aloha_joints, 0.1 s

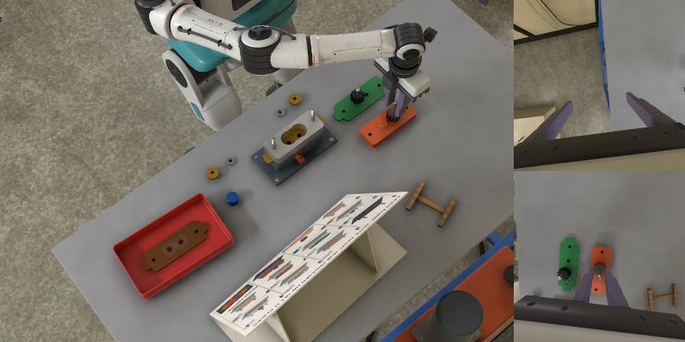R joints 106 -8 -102 46 -69 91 -34, 537 52 992, 0 0 -100, 100 -5 0, 26. L joints -35 134 26 72 129 -86 4, 493 453 1059, 0 0 -100, 0 -100 0, 128. Torso joints 330. Base. Camera 1082 -727 2562, -36 24 -90, 65 76 -6
[-0.612, 2.344, 0.450, 1.254, 2.248, -1.499, 0.067, 1.00, 1.858, -0.148, -1.777, 0.806, -1.197, 1.595, -0.592, 0.20, 0.330, 0.000, 0.000, 0.000]

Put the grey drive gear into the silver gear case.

[-0.612, 2.344, 0.450, 1.254, 2.247, -1.499, 0.066, 1.00, 1.856, -0.144, -1.777, 0.812, -1.198, 1.592, -0.591, 0.20, 0.330, 0.000, 0.000, 0.000]
